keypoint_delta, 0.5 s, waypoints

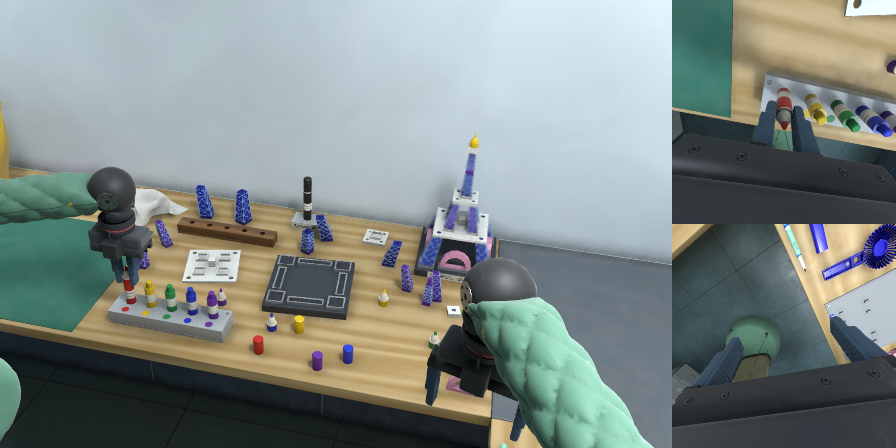R 209 718 624, 0 100 0, 88 0 -48, 110. L -404 870 1092, 0 100 0, 97 0 -23, 20. Base. Camera 1767, 2 55 83, 100 -3 0

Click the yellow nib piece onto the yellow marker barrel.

R500500500 L500497500511500497490500502
